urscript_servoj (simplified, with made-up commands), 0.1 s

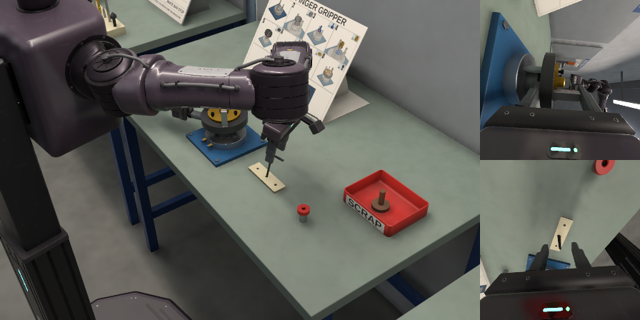R joints 106 64 -121 109 -64 11 -150, 433 -268 104, -2 21 -98, -97 -24 -3, 45. L joints 60 48 -119 99 37 24 -29, 451 0 108, 34 -94 0, 0 0 100, 70. Torso joints 823. Base. Camera -346 -1036 963, 51 59 -63, 73 -68 -4
right: servoj([1.8465, 1.1206, -2.1165, 1.9070, -1.1170, 0.1845, -2.6150])
right: rq_move(150)
left: servoj([1.0456, 0.8377, -2.0720, 1.7204, 0.6514, 0.4133, -0.5062])
left: rq_move(92)
set_torso([0.823])
set_base([0.000, 0.000, 0.0000])

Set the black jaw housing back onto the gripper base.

right: servoj([1.7953, 1.0987, -2.1260, 1.8881, -1.0655, 0.1628, -2.6249])
right: rq_move(198)
left: servoj([1.0517, 0.9226, -2.1020, 1.7532, 0.6663, 0.4731, -0.5140])
left: rq_move(62)
set_base([0.000, 0.000, 0.0004])
